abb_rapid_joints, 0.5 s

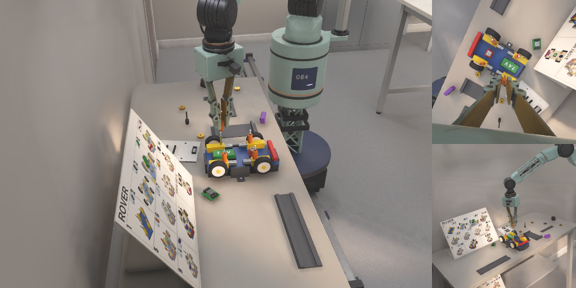R joints 32 46 76 0 59 -55, 814 -480 150, -1 1 -100, 40 -92 -1, 14. Torso joints 104. Base. Camera 1847 -574 798, -81 6 -58, 9 100 -3
MoveAbsJ [31.7,46.2,75.8,0.5,58.6,-55.4], vmax, fine, tool0;
g_MoveTo 13.7;
Set_torso [103.5];
Set_base [0.0,0.0,0.0];

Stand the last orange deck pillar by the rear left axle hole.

MoveAbsJ [31.6,46.1,76.7,0.0,57.0,-55.1], vmax, fine, tool0;
g_MoveTo 0.0;
Set_base [0.0,-0.1,0.0];
